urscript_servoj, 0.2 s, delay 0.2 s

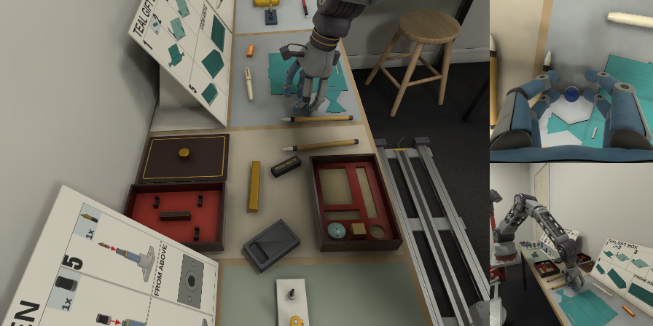R joints 69 51 78 22 51 -7, 612 -612 25, 29 7 -96, 25 -97 0, 40, tips 18 -28 147, 18 28 147, -18 28 147, -18 -28 147. Torso joints 355. Base. Camera 703 7 566, 6 -62 -78, -100 0 -8
servoj([1.2067, 0.8947, 1.3532, 0.3840, 0.8947, -0.1305])
rq_move(175)
set_thumb([0.018, -0.028, 0.147])
set_index([0.018, 0.028, 0.147])
set_middle([-0.018, 0.028, 0.147])
set_ring([-0.018, -0.028, 0.147])
set_torso([0.355])
set_base([0.000, 0.000, 0.0000])

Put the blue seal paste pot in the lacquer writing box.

servoj([1.2061, 0.8959, 1.3522, 0.3841, 0.8932, -0.1299])
rq_move(205)
set_thumb([0.018, -0.019, 0.147])
set_index([0.018, 0.019, 0.147])
set_middle([-0.018, 0.019, 0.147])
set_ring([-0.018, -0.019, 0.147])
set_base([0.000, 0.000, 0.0001])
